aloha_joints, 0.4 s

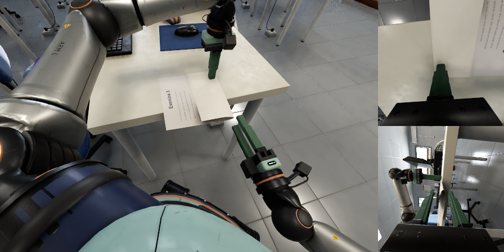R joints 35 41 -80 137 -39 -44 -12, 371 32 743, 71 71 0, 0 1 -100, 36. L joints 99 32 -88 78 -85 98 -88, 516 179 753, 1 1 -100, -70 71 0, 0. Torso joints 76. Camera 101 35 1084, 49 27 -83, 49 -87 0
[1.720, 0.553, -1.543, 1.366, -1.483, 1.705, -1.544, 0.00, 0.605, 0.722, -1.393, 2.394, -0.681, -0.762, -0.217, 0.45, 0.076]

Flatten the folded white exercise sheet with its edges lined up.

[1.714, 0.554, -1.549, 1.366, -1.489, 1.699, -1.545, 0.00, 0.639, 0.666, -1.388, 2.345, -0.638, -0.767, -0.235, 0.45, 0.075]
